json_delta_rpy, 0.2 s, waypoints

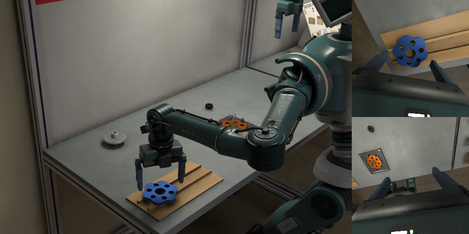R 339 -200 331, -1 -1 -100, 0 -100 1, 110. L 242 555 65, 0 0 -100, -45 -89 0, 110. Base. Camera -495 1285 818, 61 -65 -46, -72 -69 3

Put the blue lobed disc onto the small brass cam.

{"left": {"position": {"x": -0.2, "y": 0.7, "z": -18.4}, "rotation": {"roll": 0.0, "pitch": -0.1, "yaw": 0.0}}, "base": {"forward": -0.1, "left": 0.0, "turn_left": 0.0}}
